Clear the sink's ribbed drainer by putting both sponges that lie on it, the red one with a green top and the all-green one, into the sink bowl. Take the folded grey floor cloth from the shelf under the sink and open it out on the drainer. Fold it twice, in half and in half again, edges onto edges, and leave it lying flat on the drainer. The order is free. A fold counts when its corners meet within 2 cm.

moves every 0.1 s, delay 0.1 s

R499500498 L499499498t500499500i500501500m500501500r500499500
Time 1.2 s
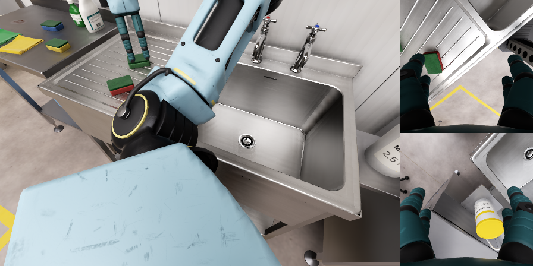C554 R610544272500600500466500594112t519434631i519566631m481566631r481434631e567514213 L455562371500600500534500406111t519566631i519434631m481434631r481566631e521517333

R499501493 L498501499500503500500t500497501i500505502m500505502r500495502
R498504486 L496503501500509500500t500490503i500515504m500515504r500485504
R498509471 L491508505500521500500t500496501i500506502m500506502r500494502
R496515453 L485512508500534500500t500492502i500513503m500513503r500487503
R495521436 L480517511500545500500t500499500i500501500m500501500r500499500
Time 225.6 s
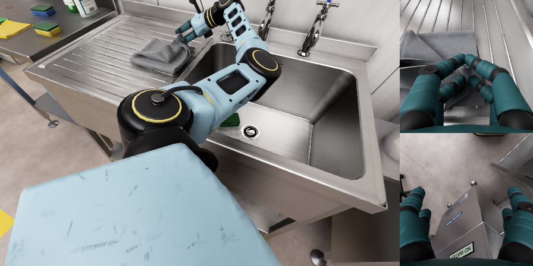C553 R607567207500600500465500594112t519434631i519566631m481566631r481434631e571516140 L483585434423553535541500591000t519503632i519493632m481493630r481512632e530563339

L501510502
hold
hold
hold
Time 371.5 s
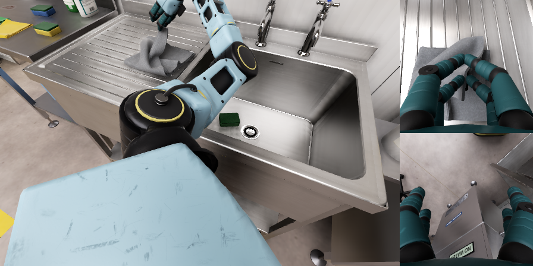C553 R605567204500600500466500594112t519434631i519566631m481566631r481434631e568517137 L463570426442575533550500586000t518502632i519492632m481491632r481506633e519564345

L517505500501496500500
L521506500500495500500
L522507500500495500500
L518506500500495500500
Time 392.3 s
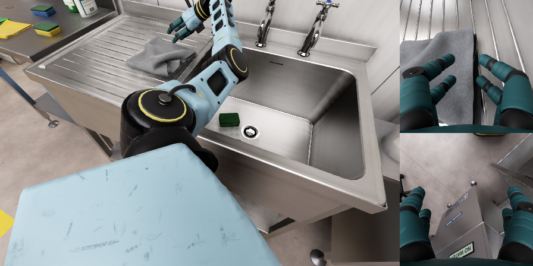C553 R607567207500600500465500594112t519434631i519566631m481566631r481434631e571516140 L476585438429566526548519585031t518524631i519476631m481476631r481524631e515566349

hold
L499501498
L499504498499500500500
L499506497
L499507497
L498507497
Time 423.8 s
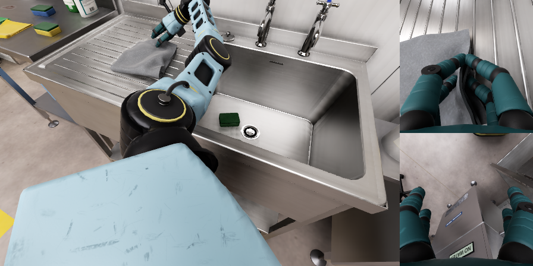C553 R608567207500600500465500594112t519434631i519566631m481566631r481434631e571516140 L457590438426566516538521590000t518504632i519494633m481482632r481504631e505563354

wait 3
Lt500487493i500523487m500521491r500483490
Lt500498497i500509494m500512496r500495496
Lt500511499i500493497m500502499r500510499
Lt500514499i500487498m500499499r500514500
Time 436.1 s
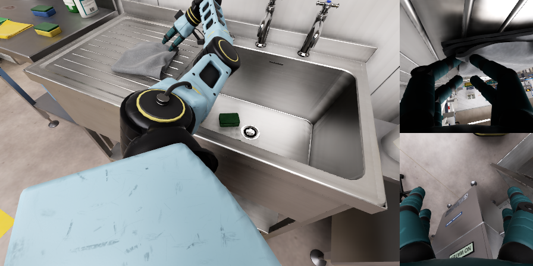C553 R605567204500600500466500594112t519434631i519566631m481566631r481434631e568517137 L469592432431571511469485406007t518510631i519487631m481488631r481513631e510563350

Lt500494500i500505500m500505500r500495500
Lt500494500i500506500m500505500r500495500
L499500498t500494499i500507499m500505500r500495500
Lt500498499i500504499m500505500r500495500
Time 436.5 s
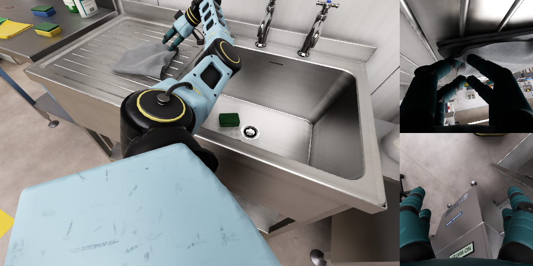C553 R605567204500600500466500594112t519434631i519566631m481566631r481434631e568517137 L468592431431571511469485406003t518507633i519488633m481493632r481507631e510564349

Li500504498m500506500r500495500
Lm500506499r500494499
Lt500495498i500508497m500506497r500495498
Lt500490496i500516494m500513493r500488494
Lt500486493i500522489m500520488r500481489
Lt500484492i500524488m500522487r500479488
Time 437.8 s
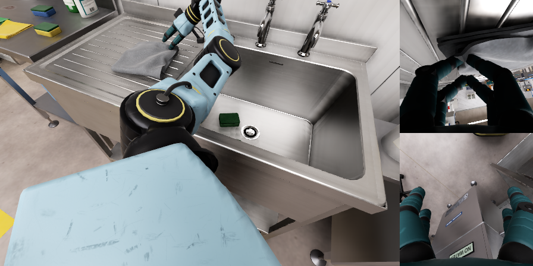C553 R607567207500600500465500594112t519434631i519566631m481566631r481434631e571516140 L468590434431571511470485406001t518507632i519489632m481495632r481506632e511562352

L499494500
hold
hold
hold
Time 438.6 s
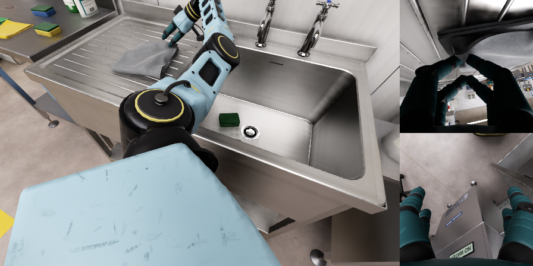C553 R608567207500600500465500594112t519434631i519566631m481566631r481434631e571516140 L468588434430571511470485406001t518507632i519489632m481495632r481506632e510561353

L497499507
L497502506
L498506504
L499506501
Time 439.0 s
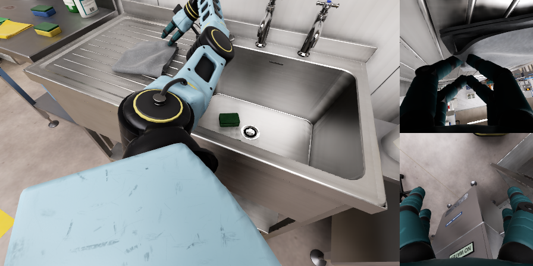C553 R607567207500600500465500594112t519434631i519566631m481566631r481434631e571516140 L468589436430571511470484406001t518507632i519489632m481495632r481506632e506558354

L499505500
L499503499
hold
hold
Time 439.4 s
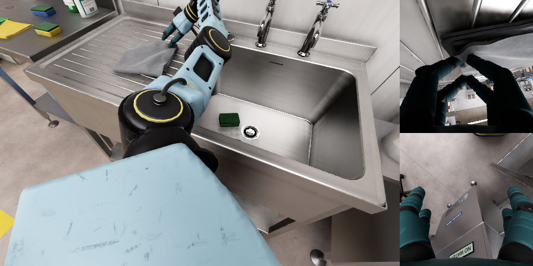C553 R608567207500600500465500594112t519434631i519566631m481566631r481434631e571516140 L467591437430571511470485406001t518507632i519489632m481495632r481506632e505558355

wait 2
L500496499501500499500
L500493499502500499500
L499487499504500499500
L499482499505500499500
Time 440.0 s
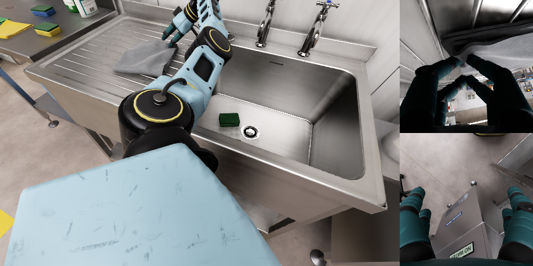C553 R607567207500600500465500594112t519434631i519566631m481566631r481434631e571516140 L468590437431571512470486406001t518507632i519489632m481495632r481506632e506558354

L499478499506501498500
L499477499506501498500
L498482500505501498500
L499489501504501499500
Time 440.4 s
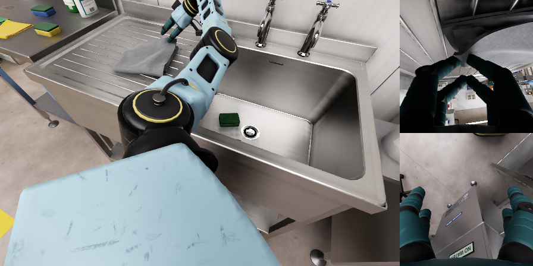C553 R608567207500600500465500594112t519434631i519566631m481566631r481434631e571516140 L467583437433572516469492405001t518506632i519489632m481495632r481506632e510558353

L500500502
L500508503502500500500
L501513503
L500515502
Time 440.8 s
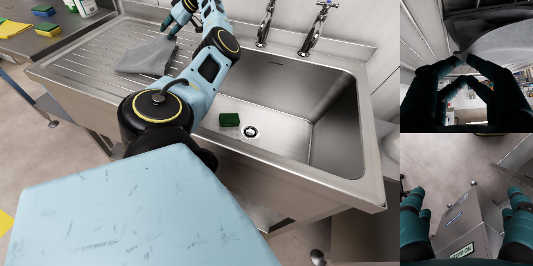C553 R605567204500600500466500594112t519434631i519566631m481566631r481434631e568517137 L467584437433572519467495406001t518506632i519489632m481495632r481506632e509559351

L500514501
L500513500
L500510500
L500508499
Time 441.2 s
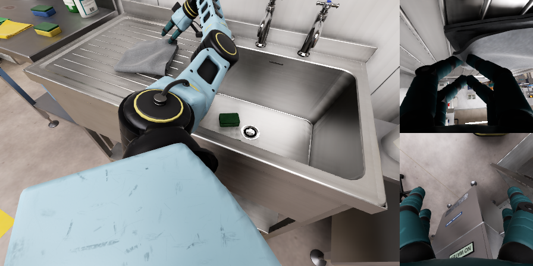C553 R608567207500600500465500594112t519434631i519566631m481566631r481434631e571516140 L468588439433572519468495405001t518506632i519489632m481495632r481506632e509560353

L500504499
hold
hold
hold
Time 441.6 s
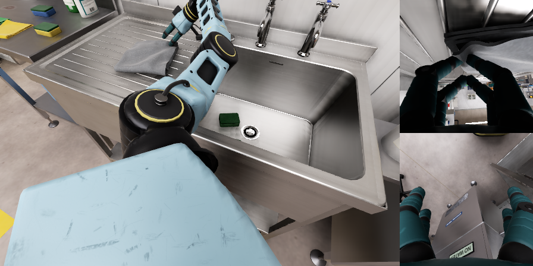C553 R608567207500600500465500594112t519434631i519566631m481566631r481434631e571516140 L468590439433572519468495405001t518506632i519489632m481495632r481506632e509561353

Lm500520488
Lt501492495i500516492m500512492r500488492
Lt500504498i500502497m500497497r500502497
Lt500512499i500492498m500486499r500513499
Lt500513500i500490499m500486500r500513500
Lt500511501i500490500r500511501
Lt500504501i500495501
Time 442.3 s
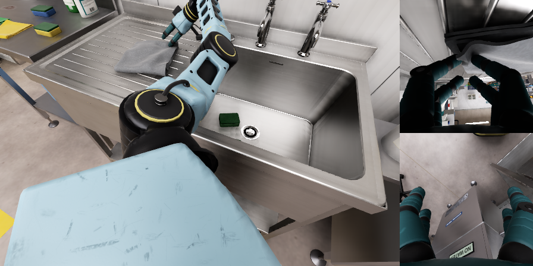C553 R608567207500600500465500594112t519434631i519566631m481566631r481434631e571516140 L468590439433572519468495405020t518519631i519482631m481484631r481516630e509561353

Li500499500
Li500499500m500498500r500502500
hold
L500498500t500504499i500496500m500495500r500505500
L500497501
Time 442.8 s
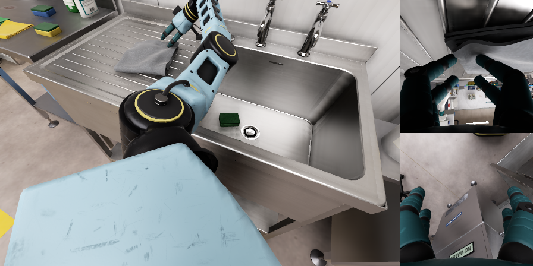C553 R608567207500600500465500594112t519434631i519566631m481566631r481434631e571516140 L468590439433572519468495405027t518521631i519478631m481479631r481521631e508560353

L500495502t500503500
L501492502
L502488501t500503500i500496500m500496500r500503500
L506486498r500503500
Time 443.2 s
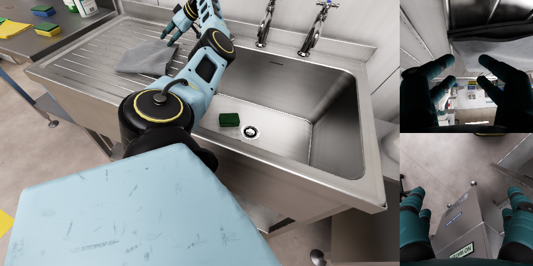C553 R607567207500600500465500594112t519434631i519566631m481566631r481434631e571516140 L468588440433572519468495405034t518525631i519475631m481475631r481525631e507558354

L509487495t500506500i500494500m500494500r500506500
L514491492500501500500
L516494491t500506500i500494500m500495500r500506500
L518498490i500495500m500495500r500505500
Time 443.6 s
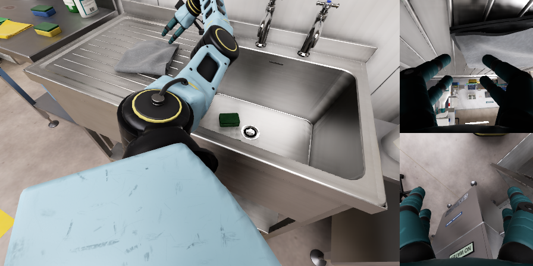C553 R608567207500600500465500594112t519434631i519566631m481566631r481434631e571516140 L472585439433572519468495406045t518531631i519469631m481469631r481531631e510558353

L517501490t500505500i500494500m500494500r500506500
L514504491t500505500i500494500m500494500r500506500
L511506493
L507506495
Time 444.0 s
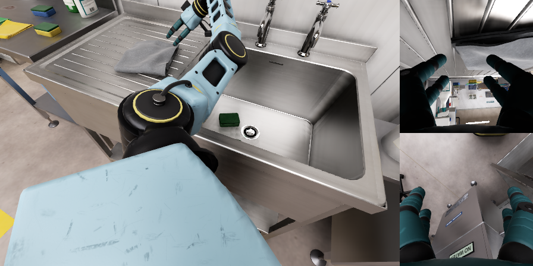C553 R607567207500600500465500594112t519434631i519566631m481566631r481434631e571516140 L477586437433572520467495406057t518537631i519463631m481463631r481537631e514560351

L505504496i500499500
hold
hold
hold
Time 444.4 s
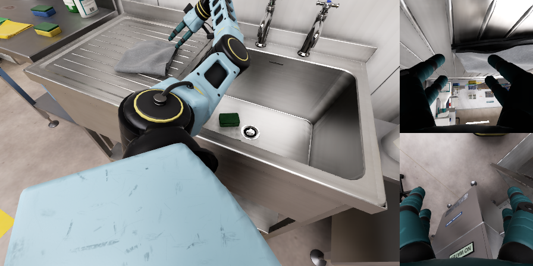C553 R607567207500600500465500594112t519434631i519566631m481566631r481434631e571516140 L478587436433572519467495406059t518538631i519462631m481462631r481538631e515561350

hold
L499497498499500498500t500502500i500499500m500499500r500501500
L498493497498501495500t500505500i500496500m500496500r500504500
L497486495497502491500
L496480492496503487500t500505500i500494500m500494500r500505500
L496474490495504483500t500504500i500495500m500495500r500505500
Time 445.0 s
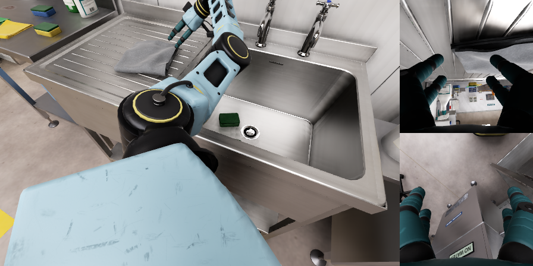C553 R607567207500600500465500594112t519434631i519566631m481566631r481434631e571516140 L478585435438576518466495406066t518542631i519459631m481459631r481541631e516558350

L495472488493504480500t500505500i500494500m500494500r500506500e494472505
L495470486493505479500t500505500i500494500m500494500r500506500e492471505
L494471485493505479500t500505500i500495500m500494500r500506500
L495472484493505480500t500506500i500493500m500493500r500507500
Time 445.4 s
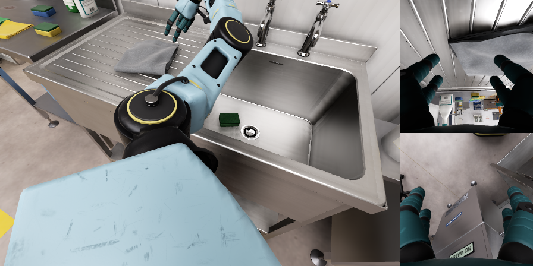C553 R607567207500600500465500594112t519434631i519566631m481566631r481434631e571517140 L477577432456588515461496408079t518548631i519453631m481453631r481547631e514549351

L495474484493504481500i500495500r500505500
L496480486495503485500
L497486489496502489500
L497492493
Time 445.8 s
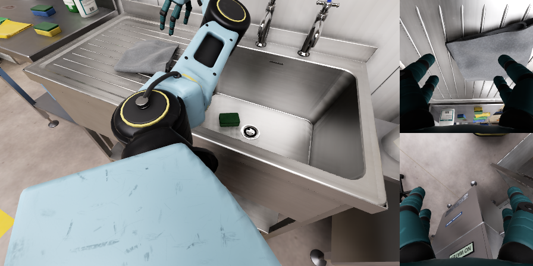C553 R605567204500600500466500594112t519434631i519566631m481566631r481434631e568517137 L477570426474596511455498411089t518553631i519448631m481447631r481553631e510541350

L499495496499501497500
hold
hold
hold
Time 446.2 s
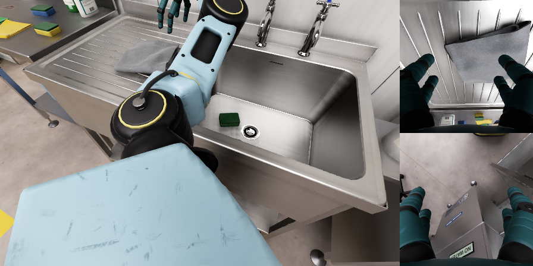C553 R605567204500600500466500594112t519434631i519566631m481566631r481434631e568517137 L476568425478597510454499411089t518553631i519447631m481447631r481553631e510540350

L499500500500500501500t500499500i500501500m500501500r500499500
L499502501500500503500t500496501i500507501m500507501r500493501
L498505503501500506500t500495500i500504500m500505500r500495500
L498507504502500508500t500490500i500509500m500510500r500495500
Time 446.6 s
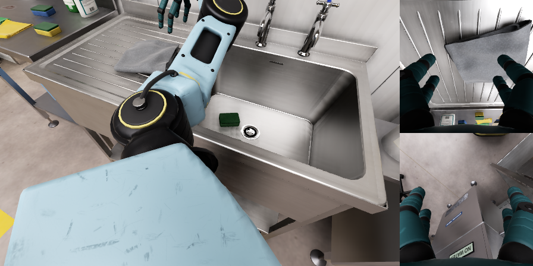C553 R605567204500600500466500594112t519434631i519566631m481566631r481434631e568517137 L476569425476596510454498411082t518550632i519451632m481451631r481549632e509541350

L498509506503500510500t500497500i500503500m500504500r500496500
L498510507503500512500t500492500i500509500m500509500r500491500
L497511507503500513500t500498500i500503500m500504500r500496500
L497511507503500513500t500494500i500509500m500510500r500491500
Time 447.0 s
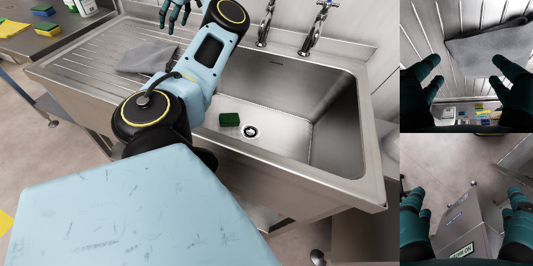C553 R608567207500600500465500594112t519434631i519566631m481566631r481434631e571516140 L476572430464593512456495411067t518542631i519458632m481459631r481542631e512545352

L497511507503500513500t500492500i500508500m500505500r500492500
L498511508503500513500t500489500i500511500m500509500r500489500
L498511508503500513500t500489500i500511500m500510500r500489500
L498511508503500513500t500497499i500505499m500507499r500495499
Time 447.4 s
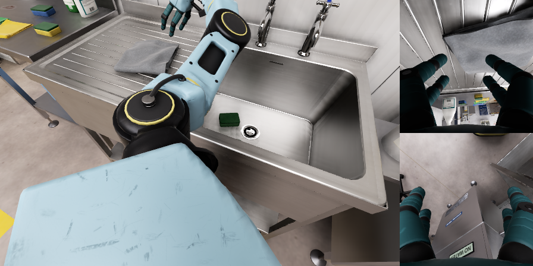C553 R607567207500600500465500594112t519434631i519566631m481566631r481434631e571516140 L475575432451586515457491410046t518531632i519469632m481468631r481532632e513550352

L497511507503500512500t500496500i500505500m500504500r500496500
L496511507503500512500t500495500i500506500m500505500r500495500
L495512507502500510500i500505500m500505500r500495500
L494512508502500509500t500495500i500504500m500505500r500495500
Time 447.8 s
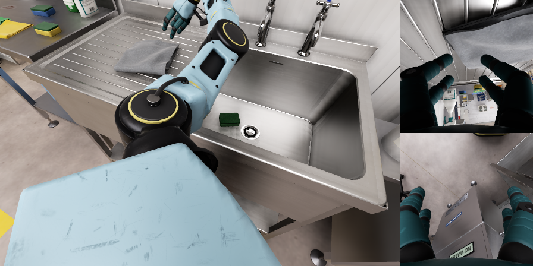C553 R607567207500600500465500594112t519434631i519566631m481566631r481434631e571516140 L473579435441579517458488410034t518525631i519475631m481474631r481526631e513555352

L493512508502500508500t500494499i500508498m500508498r500492498
L492512509502500508500t500499500i500502500m500501500r500499500
L492511508502500507500t501500500m500501500r500499500
L493511508501500507500m500499501r500501501
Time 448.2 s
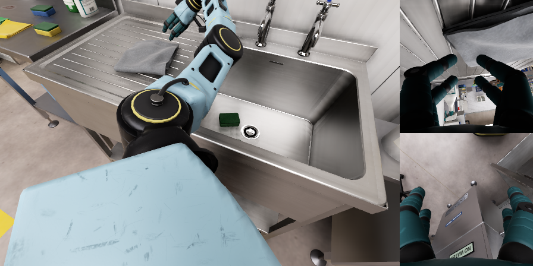C553 R607567207500600500465500594112t519434631i519566631m481566631r481434631e571516140 L471583438434573518460486410027t518522631i519479631m481478631r481522631e510557353

L494508506501500505500
L495506504501500504500
Lt499500500
hold
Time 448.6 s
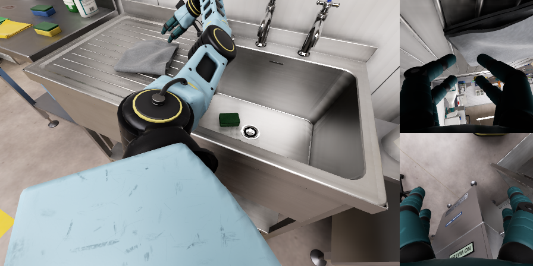C553 R607567207500600500465500594112t519434631i519566631m481566631r481434631e571516140 L469586440430569519461484409028t519522631i519478631m481478631r481522631e507558354

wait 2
L499500499
L499501499
L499504499
L499506499
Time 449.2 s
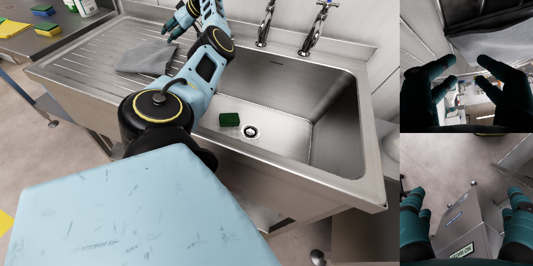C553 R607567207500600500465500594112t519434631i519566631m481566631r481434631e571516140 L469586440430569519461484409028t518522631i519478631m481478631r481522631e507558354

L499508499
L499508499
L498508499500501500500
L498508499
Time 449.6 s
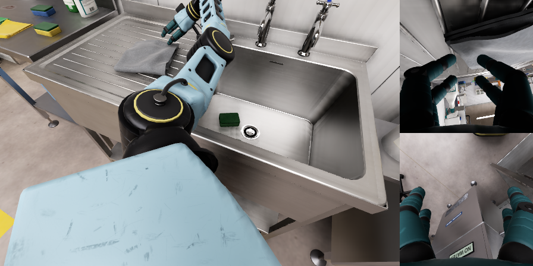C553 R607567207500600500465500594112t519434631i519566631m481566631r481434631e571516140 L469589441430569519461484409028t518522631i519478631m481478631r481522631e506559354

L499506499
L499504499
hold
L499501498
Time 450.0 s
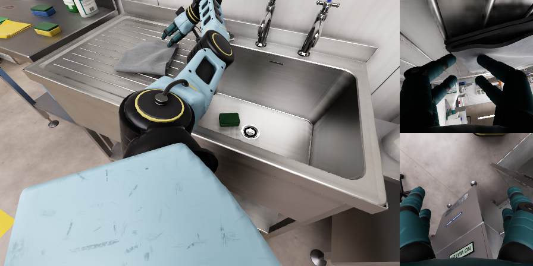C553 R608567207500600500465500594112t519434631i519566631m481566631r481434631e571516140 L469591441430569519460484410028t518522631i519478631m481478631r481522631e506560354

hold
hold
hold
Lt500495500i500505500m500506500r500494500
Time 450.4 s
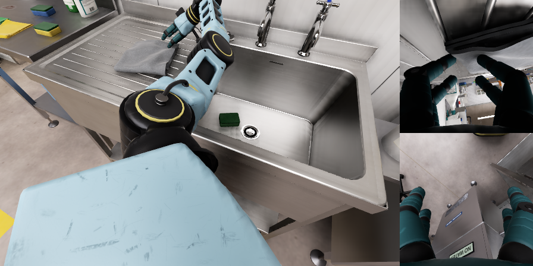C553 R608567207500600500465500594112t519434631i519566631m481566631r481434631e571516140 L469591441430569519460484410028t518522631i519478631m481478631r481522631e507560354

L499498497
L499498496t500495500i500506500m500506500r500494500
L498499496t500495500i500506500m500506500r500494500
L498499496t500495500i500506500m500506500r500494500
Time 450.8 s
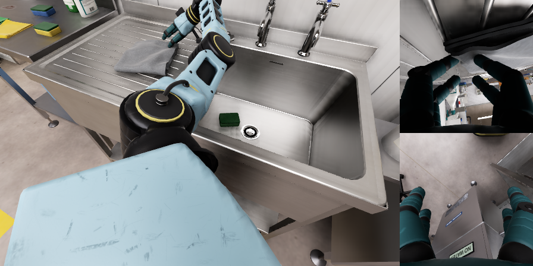C553 R608567207500600500465500594112t519434631i519566631m481566631r481434631e571516140 L469591440430569519460484410016t518517631i519484631m481484631r481516631e508561353

L498499496t500495500i500506500m500506500r500494500
L499499496t500495500i500506500m500506500r500494500
L499499496t500494500i500506500m500506500r500494500
Lt500494500i500506500m500506500r500494500
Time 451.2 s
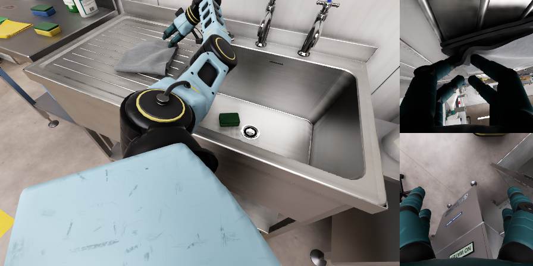C553 R608567207500600500465500594112t519434631i519566631m481566631r481434631e571516140 L468591439430569519460484410005t518511632i519490632m481491631r481509631e509562353

Lt500493499i500507499m500506499r500494499
Li500508499m500506500r500494500
Lt501496499i500506498m500503499r500497499
Lt501491496i500514494m500510495r500489495
Lt500485493i500521489m500518490r500482490
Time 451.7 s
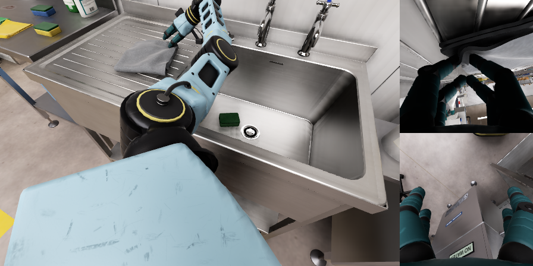C553 R605567204500600500466500594112t519434631i519566631m481566631r481434631e568517137 L468592437430569520459484410002t518509632i519491633m481495632r481505632e508563350

Lt500482491i500525486m500522487r500478487
L499501498t500483492
L500503498m500521488r500479488
L501508499i500524487
L503513499
L504518499
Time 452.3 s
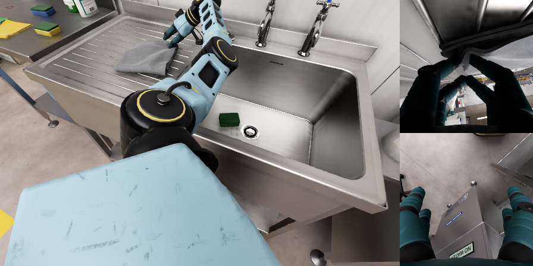C553 R605567204500600500466500594112t519434631i519566631m481566631r481434631e568517137 L468593437430569520459484410001t518509632i519491633m481495632r481505632e508564350

L506523499
L507529500
L508536501
L509543503
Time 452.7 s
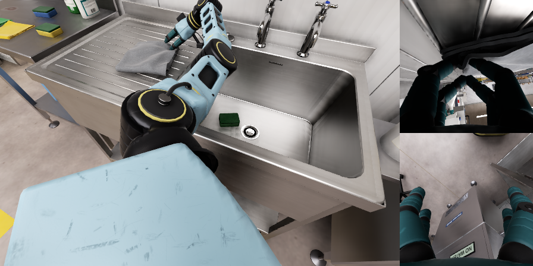C553 R606568204500600501466499594112t519434631i519566631m481566631r481434631e569517139 L469594438429567521460486410001t517509632i519491632m481495632r481505632e508565352

L498507507499500500500
hold
hold
hold
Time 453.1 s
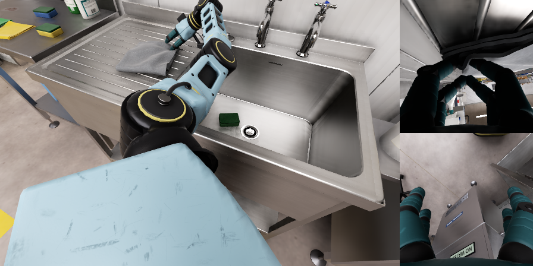C553 R606568206500600500466500594112t519434631i519566631m481566631r481434631e569517140 L469594439429567520460485410001t517509632i519491632m481495632r481505632e508564353

L499507504
L499507503
L499506503
L499505503
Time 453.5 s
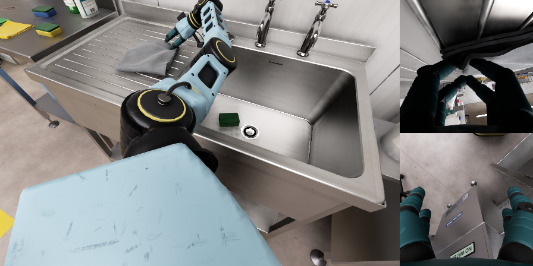C553 R605567205500600500466500594112t519434631i519566631m481566631r481434631e568517139 L469594438429567520460485410001t517509632i519491632m481495632r481505632e508564352

L499504502
L499503502
L498502501
hold
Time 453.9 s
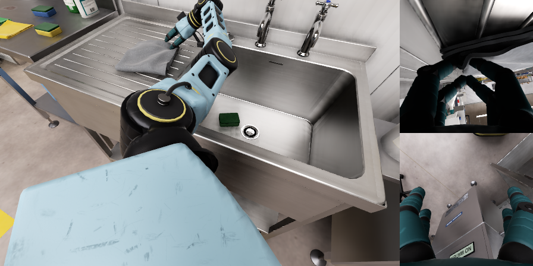C553 R605567205500600500466500594112t519434631i519566631m481566631r481434631e568517138 L469594438429567520460485410001t517509632i519491632m481495632r481505632e508564351

L499501500
L499500500
hold
L499498500
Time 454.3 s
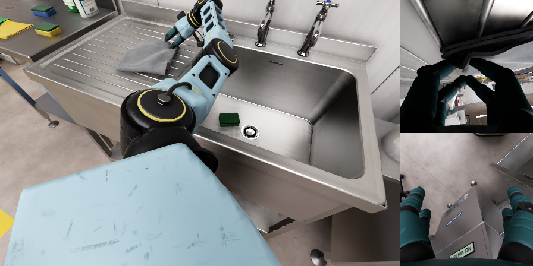C553 R605567205500600500466500594112t519434631i519566631m481566631r481434631e568517138 L469593437429567520460485410001t517509632i519491632m481495632r481505632e509564350

L498496500
L497491501
L496487501500500499500
L496485501
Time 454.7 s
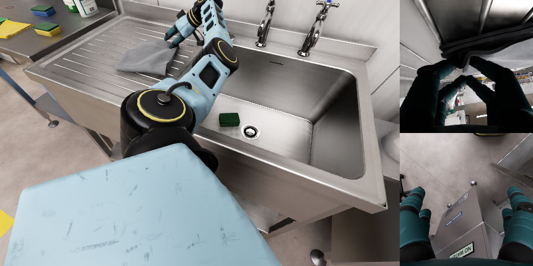C553 R605567205500600500466500594112t519434631i519566631m481566631r481434631e568517138 L469592438429567520460485410001t517509632i519491632m481495632r481505632e508563350

L497486500
L498490499500500499500
hold
L499497499
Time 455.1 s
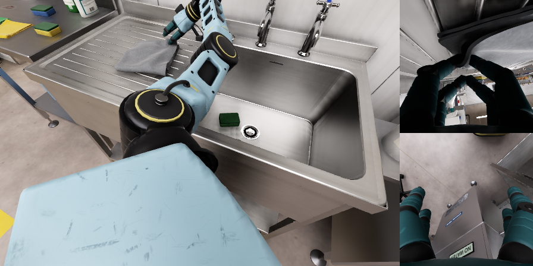C553 R608567207500600500465500594112t519434631i519566631m481566631r481434631e571516140 L468588440430568519460485409001t517509632i519491632m481495632r481505632e509560353

hold
hold
hold
L499496498
L498492497
